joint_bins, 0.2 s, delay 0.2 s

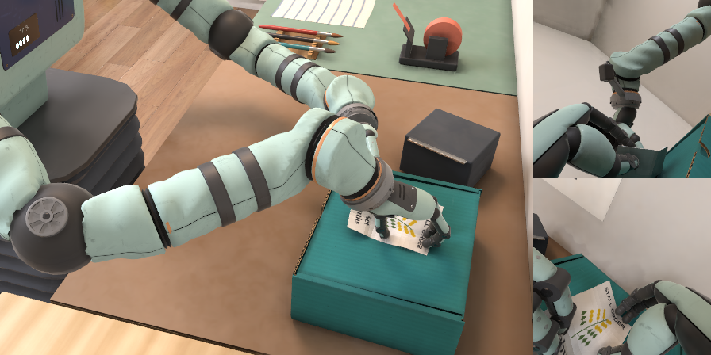R joints 64 35 -41 74 65 -69 61, 673 -113 99, 4 26 -96, 100 8 6, 41, tips 12 13 105, 18 66 106, 4 65 105. L joints 53 18 -35 63 -51 38 72, 611 -69 126, 33 -80 -50, -19 47 -86, 4, tips 11 -30 105, 17 -47 104, 3 -45 105. Torso joints 226. Base. Camera 657 -693 642, -22 74 -63, 96 28 0

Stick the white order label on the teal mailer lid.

128 128 128 128 128 128 128 124 129 129 128 128 127 128 128 128 128 123 135 128 139 128 126 132 76 129 130 128 129 127 129 128 128 128 128 128 128 128
